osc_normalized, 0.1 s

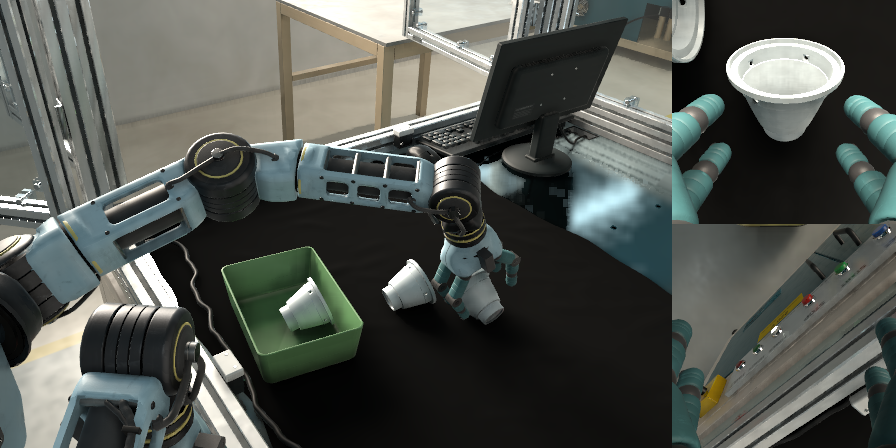R 345 50 120, 0 0 -100, 0 100 0, 112, tips 19 -66 131, 19 66 131, -19 66 131, -19 -66 131. L 628 522 71, 26 28 -93, 73 57 38, 75, tips 19 45 131, 19 -45 131, -19 -45 131, -19 45 131. Camera 559 -249 673, -17 82 -55, 98 20 0

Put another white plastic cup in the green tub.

[0.000, 0.000, 0.000, 0.000, 0.000, 0.000, -1.00, 0.000, 0.000, 0.000, 0.000, 0.000, 0.000, 0.000, 0.000, 0.000, 0.000, 0.000, 0.000, 0.008, 0.018, -0.044, 0.000, 0.000, 0.000, -0.34, 0.000, 0.000, 0.000, 0.000, 0.000, 0.000, 0.000, 0.000, 0.000, 0.000, 0.000, 0.000]
